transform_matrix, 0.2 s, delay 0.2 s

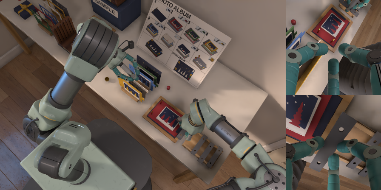R 427 -155 870, 1 1 -100, 1 -100 -1, 20, tips 0 -24 147, 11 8 145, -13 9 144. L 408 139 1035, 17 -72 -67, -38 -67 63, 19, tips 0 18 147, 15 -9 147, -15 -9 147. Base. Camera 84 -161 1802, 33 26 -91, 65 -76 2
right matrix: 1.000 0.007 0.006 0.427 0.007 -1.000 0.009 -0.155 0.007 -0.008 -1.000 0.870; gripper: 0.020; thumb: 0.000 -0.024 0.147; index: 0.011 0.008 0.145; middle: -0.013 0.009 0.144
left matrix: 0.907 -0.384 0.171 0.408 -0.148 -0.673 -0.725 0.139 0.393 0.632 -0.668 1.035; gripper: 0.019; thumb: 0.000 0.018 0.147; index: 0.015 -0.009 0.147; middle: -0.015 -0.009 0.147
base: 0.000 0.000 0.000

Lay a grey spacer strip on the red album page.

right matrix: 1.000 0.020 0.012 0.430 0.019 -0.999 0.036 -0.080 0.012 -0.036 -0.999 0.875; gripper: 0.005; thumb: 0.000 -0.010 0.141; index: 0.008 -0.003 0.142; middle: -0.013 0.002 0.142
left gripper: 0.020; index: 0.016 -0.009 0.147; middle: -0.016 -0.009 0.147
